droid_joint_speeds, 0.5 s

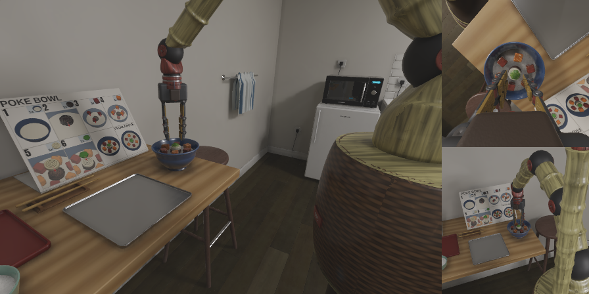R joints 23 34 24 74 1 47 -143, 657 -256 994, 0 1 -100, 87 49 1, 38. Torso joints 330. Base. Camera 391 498 1242, 12 -93 -35, -99 -13 2

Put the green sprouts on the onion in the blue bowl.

[0.00, -0.28, -0.06, 0.14, 0.00, 0.19, 0.00, 0.47, 0.000, 0.000, 0.000, 0.000]
